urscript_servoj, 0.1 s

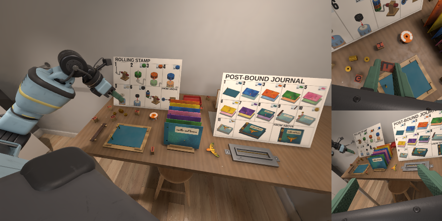R joints 31 49 63 143 -60 87 13, 295 -319 320, 62 73 -28, 71 -68 -21, 110. L joints 41 68 13 115 -102 92 3, 476 457 161, 50 -16 -85, -32 -95 -1, 23. Torso joints 405. Base. Head 30 40. Camera 188 43 462, 67 38 -64, 50 -87 0
servoj([0.5342, 0.8626, 1.0980, 2.4948, -1.0437, 1.5151, 0.2213]) # right
rq_move(0) # right
servoj([0.7219, 1.1887, 0.2219, 2.0143, -1.7841, 1.6058, 0.0514]) # left
rq_move(202) # left
set_torso([0.405])
set_base([0.000, 0.000, 0.0000])
set_head([0.5236, 0.6948])

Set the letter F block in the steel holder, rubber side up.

servoj([0.5319, 0.8584, 1.0965, 2.4951, -1.0458, 1.5166, 0.2180]) # right
servoj([0.9945, 1.1523, -0.0549, 2.0583, -1.7763, 1.6425, 0.1329]) # left
rq_move(255) # left
set_head([0.5225, 0.6956])
